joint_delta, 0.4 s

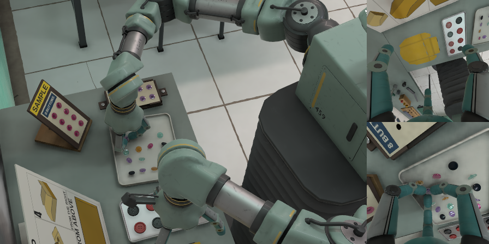R joints 71 54 -74 107 -138 114 85, 471 -300 9, 0 0 -100, -31 95 0, 10, tips 0 -12 134, 12 7 134, -11 7 134. L joints 116 17 -100 80 -102 112 -65, 524 60 241, 0 0 -100, 0 -100 0, 142, tips 0 82 147, 71 -41 147, -71 -41 147. Torso joints 280. Base. Camera 781 456 1331, -29 -46 -84, -88 48 4

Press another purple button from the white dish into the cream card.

R498500500499500499500490t500503497i496497495m504498495 L500500500499500500500500 B500500500
